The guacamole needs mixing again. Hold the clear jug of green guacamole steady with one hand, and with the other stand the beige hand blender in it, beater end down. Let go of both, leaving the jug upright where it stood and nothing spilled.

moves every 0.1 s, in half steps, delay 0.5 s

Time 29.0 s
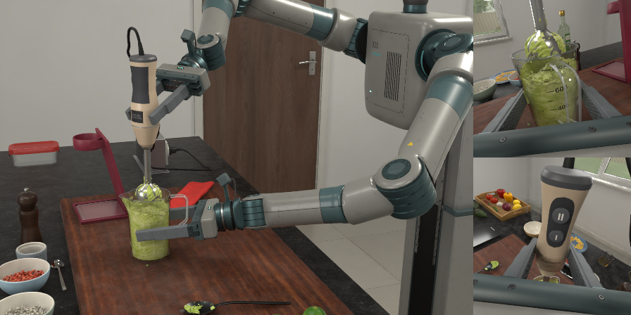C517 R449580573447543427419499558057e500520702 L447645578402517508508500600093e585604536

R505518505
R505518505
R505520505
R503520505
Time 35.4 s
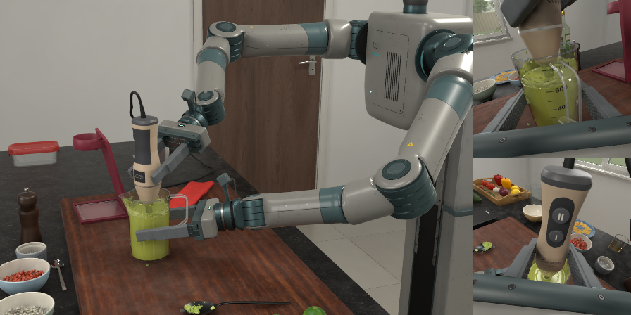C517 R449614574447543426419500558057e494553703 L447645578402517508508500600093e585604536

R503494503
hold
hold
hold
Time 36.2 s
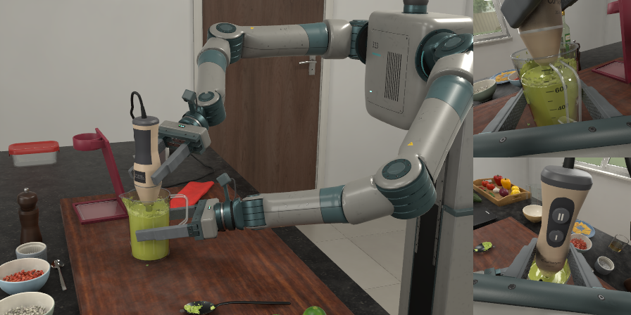C517 R449614574447542426419500558057e494554703 L447645578402517508508500600093e585604536

hold
hold
hold
R503494505500500500505
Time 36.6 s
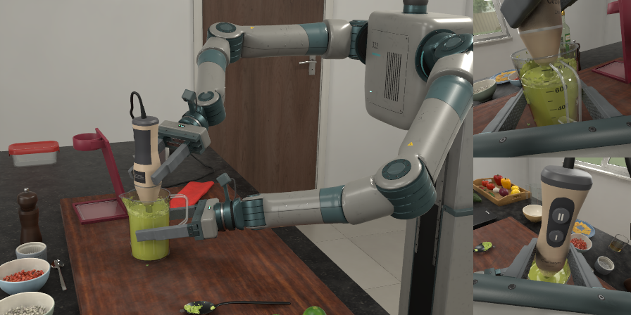C517 R449614574447542426419500558057e494554703 L447645578402517508508500600093e585604536

hold
R503498503500500500515
hold
R503504505500500500491
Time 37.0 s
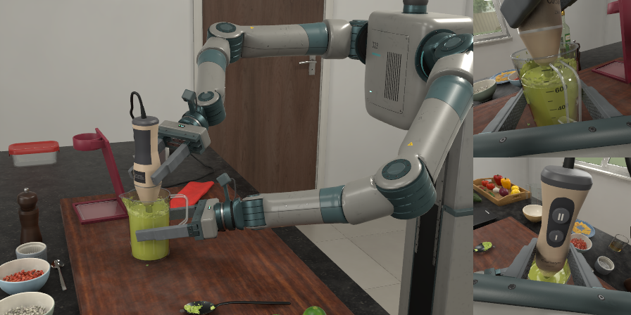C517 R449614574447542426419500558057e494554703 L447645578402517508508500600093e585604536

hold
hold
hold
R501498502500500500505
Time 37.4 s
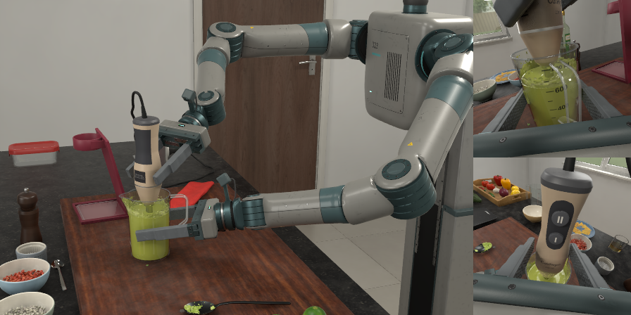C517 R449613574447542426419500558072e494553703 L447645578402517508508500600093e585604536

hold
hold
hold
hold
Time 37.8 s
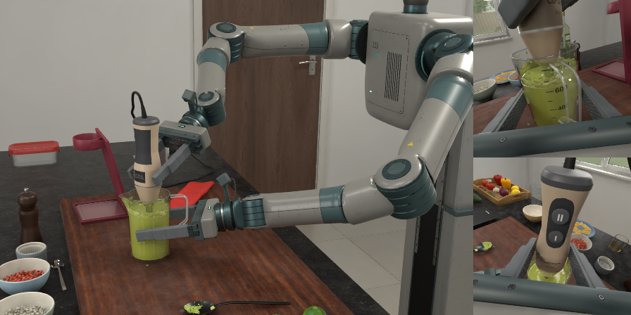C517 R449614574447542426419500558063e494554703 L447645578402517508508500600093e585604536

R503496505
R503496505500500500506
hold
hold
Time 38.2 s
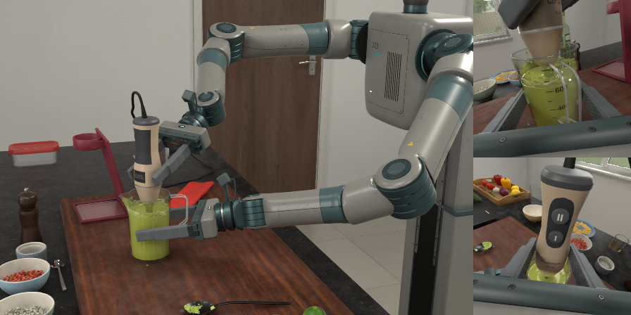C517 R449614574447542426419500558063e494554703 L447645578402517508508500600093e585604536

hold
R501498502500500500508
hold
hold
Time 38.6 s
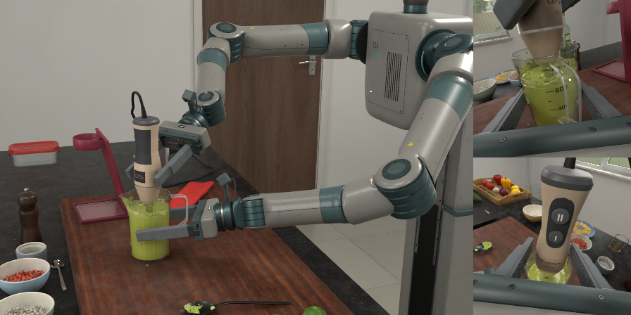C517 R449614574447542426419500558074e494554703 L447645578402517508508500600093e585604536

hold
hold
hold
R506494508
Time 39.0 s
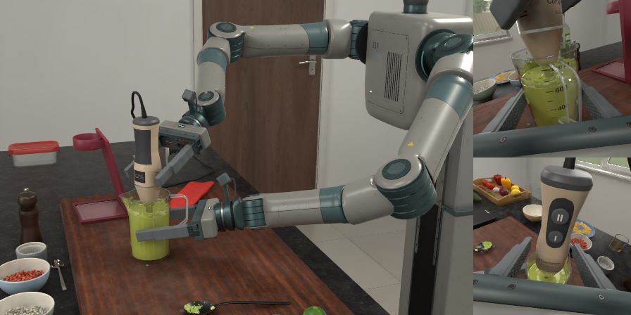C517 R449614574447543426419500558082e494554703 L447645578402517508508500600093e585604536

R509490513
R515486520
R520482528
R526478536
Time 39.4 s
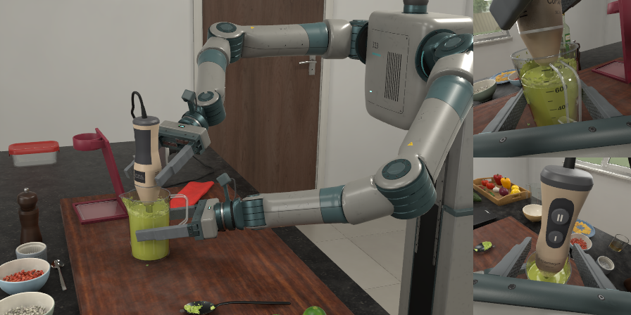C517 R449614574447543426419500558082e494554702 L447645578402517508508500600093e585604536

R531476541
R536472546
R538468553
R542466554
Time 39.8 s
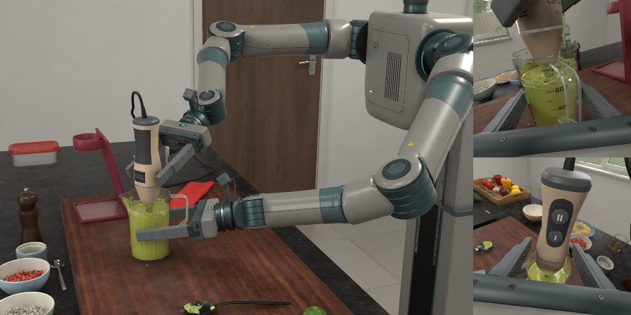C517 R449613574447543426419500558082e494553704 L447645578402517508508500600093e585604536

R543466557
R543466557
R543466557
R543468557
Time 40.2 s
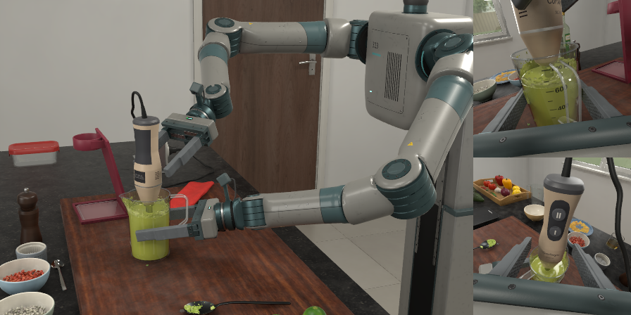C517 R453610580447543427419500558082e493550710 L447645578402517508508500600093e585604536

R544468555e500476541
R545468551e500476539
R545468549500500500514e502472540
R548470547e503474538
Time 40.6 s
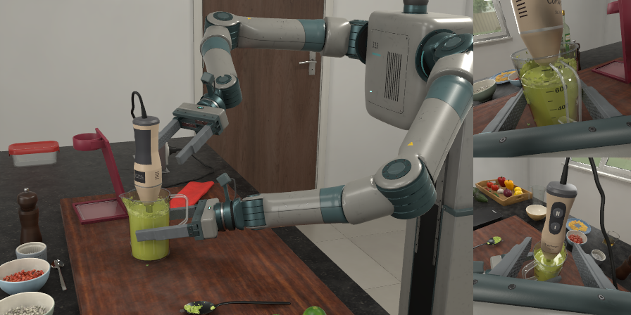C517 R459606587447542426419500558082e492547718 L447645578402517508508500600093e585604536

R548472547500500500516
R548472545
R549474544500500500511
R546476539
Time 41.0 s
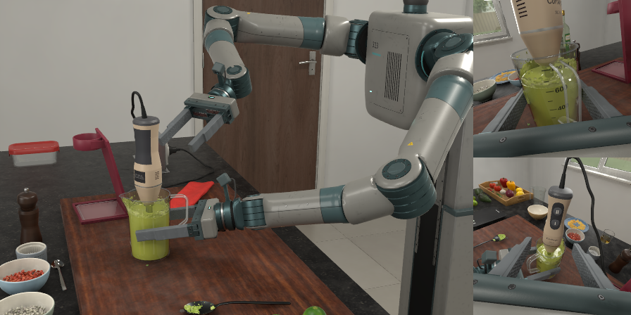C517 R466600596447542426419500558082e491543726 L447645578402517508508500600093e585604536

R543480534500500500506
R534484527
R526488521
R517492513
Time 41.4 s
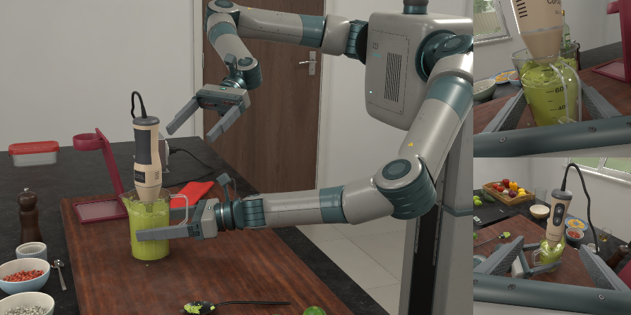C517 R473596603447542427419500558111e492539731 L447645578402517508508500600093e585604536

hold
R505496503
hold
hold
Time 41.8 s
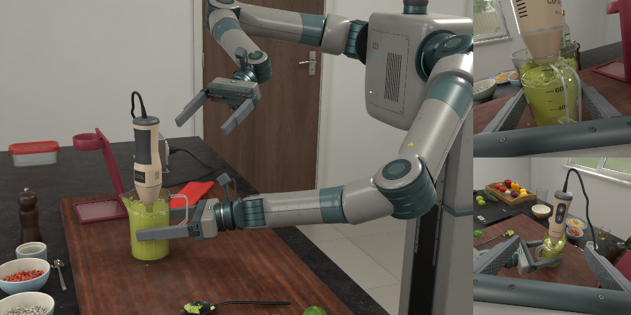C517 R480593609447542427419500558128e492537735 L447645578402517508508500600093e585604536

L501496502500500500508
hold
L501496502500500500514
L501496502500500500505
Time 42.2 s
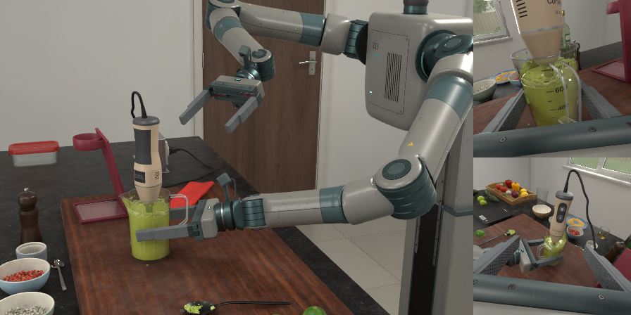C517 R481592610447543427419500558128e492536736 L447645578402517508508500600093e585604536

hold
L502500500500500500511
hold
hold
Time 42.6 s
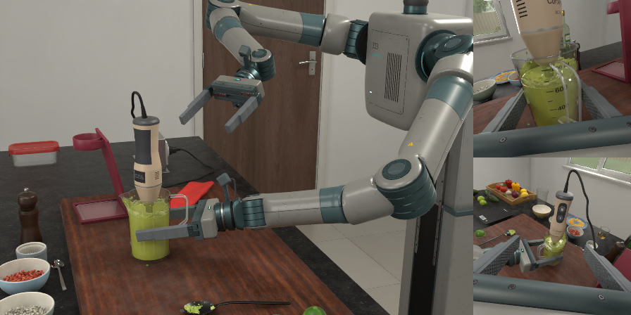C517 R481592610447543427419500558128e492536736 L447645578402517508508500600094e585604536

hold
hold
L501496502500500500513
hold
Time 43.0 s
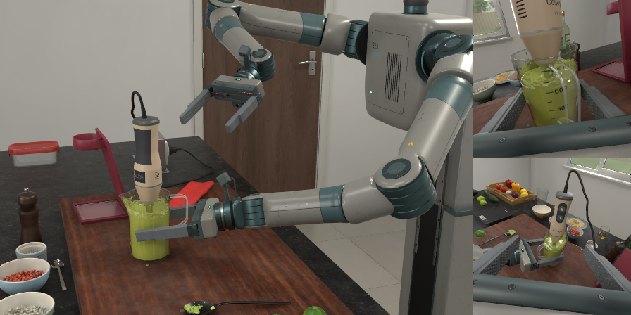C517 R481592610447542427419500558128e492536736 L447645578402517508508500600101e584604536

hold
hold
L503498503500500500505
hold
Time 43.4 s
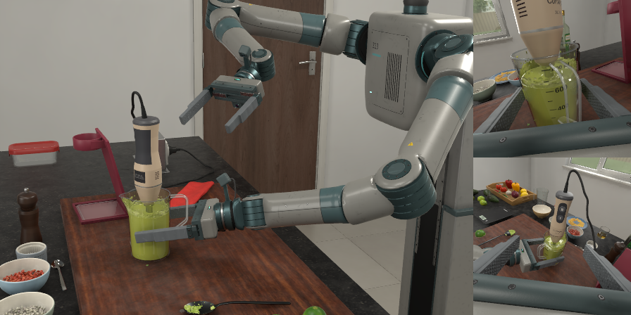C517 R481592610447542427419500558128e492536736 L447645578402517508508500600110e585604536

L506496501
L510496501
L516494500
L525494498
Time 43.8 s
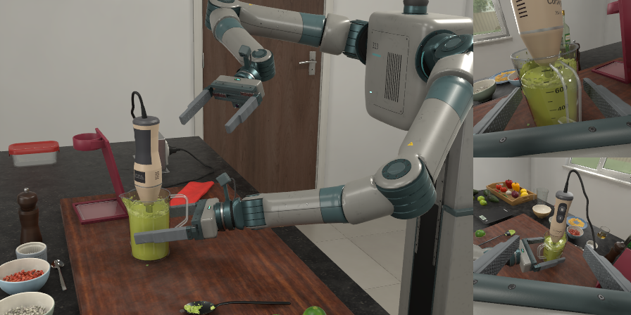C517 R481592610447543427419500558128e492536736 L447645578402517508508500600123e585604536

L535492499
L544490499
L552488499
L561486497
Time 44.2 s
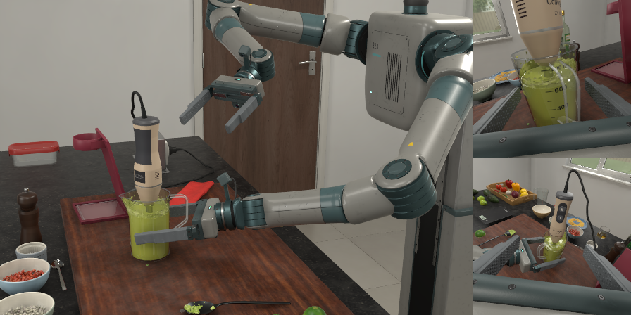C517 R481592610447542427419500558128e492536736 L447645578402518508508499600128e585604536

L566484499
L569482497
L567482497e544484474
L567480497e544482474
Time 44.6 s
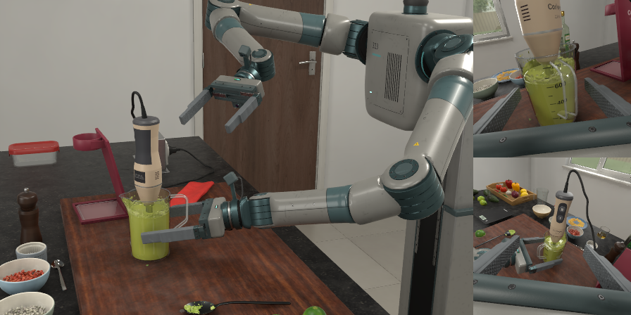C517 R481592610447542427419500558128e492536736 L451644578402518508508500600128e588603533

L565482496e543482476
L565482498
L563482498
L563480496
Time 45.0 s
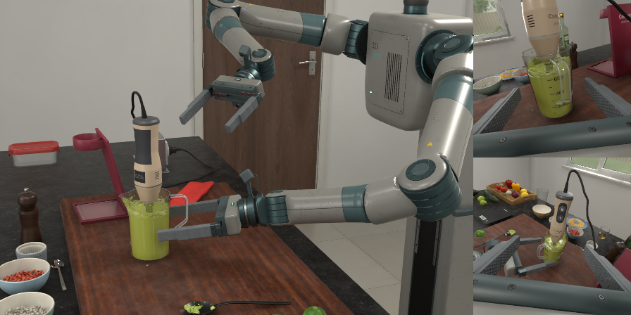C517 R481592610447542427419500558128e492536736 L461642577402518508508500600128e595602529

L563480498
L563478498
L561478497
L560478499
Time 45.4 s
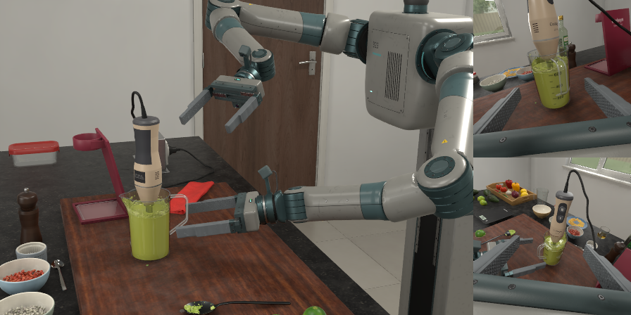C517 R481592610447542427419500558128e492536736 L471640576402518508508500600128e603599524

L556480498
L549482500
L539484500
L531488502
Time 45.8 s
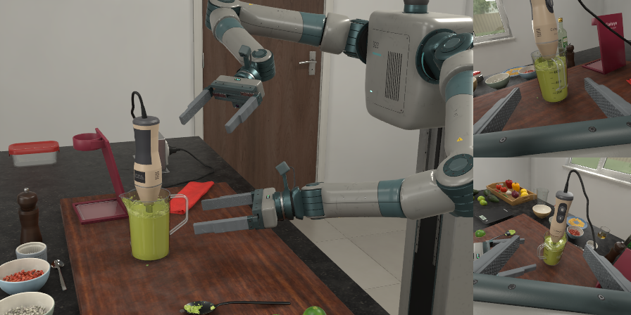C517 R481592610447542427419500558128e492536736 L481637575402518508508499600128e611597521

L520490501
hold
hold
L503496503
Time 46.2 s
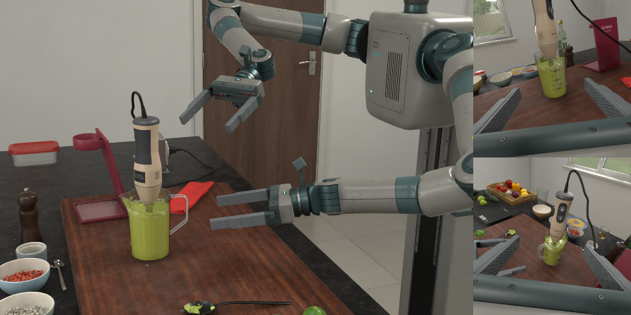C517 R481592610447542427419500558128e492536736 L489634575402518508508499600128e618594518

hold
hold
hold
hold
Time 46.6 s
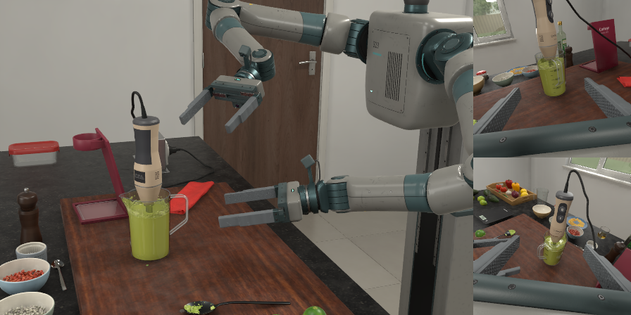C517 R481592610447543427419500558128e492536736 L493633574402518508508500600128e621593517

hold
hold
hold
hold
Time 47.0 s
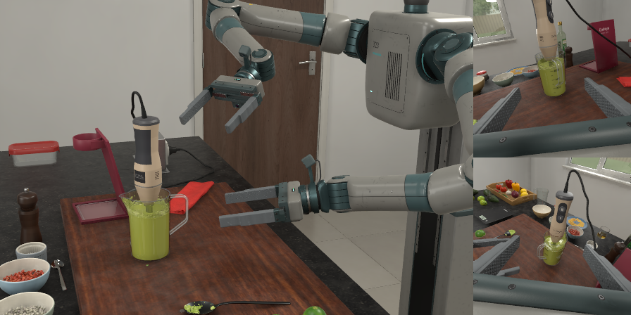C517 R481592610447543427419500558128e492536736 L493633574402518508508499600128e621593517

hold
hold
hold
hold
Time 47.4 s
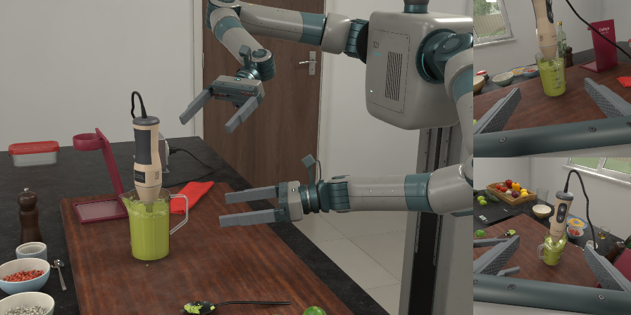C517 R481592610447543427419500558128e492536736 L493633574402518508508499600128e621593517

hold
hold
hold
hold
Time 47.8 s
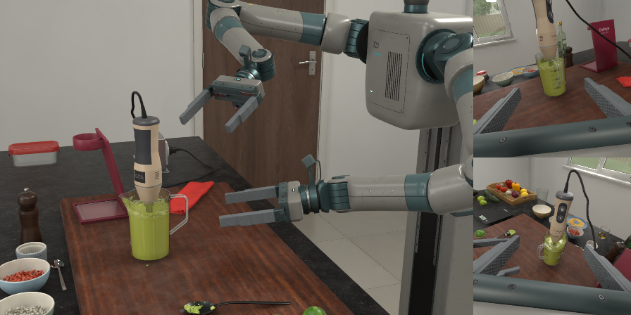C517 R481592610447543427419500558128e492536736 L493633574402518508508499600128e621593517

hold
hold
hold
hold
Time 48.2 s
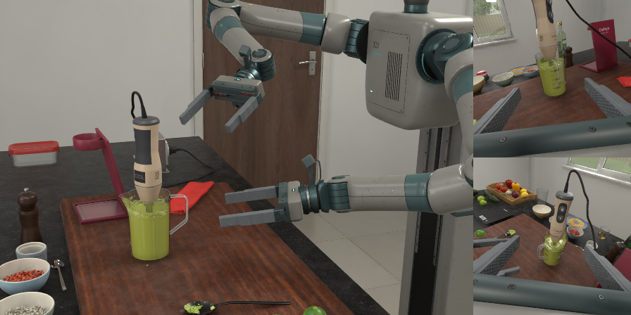C517 R481592610447543427419500558128e492536736 L493633574402518508508499600128e621593517

done
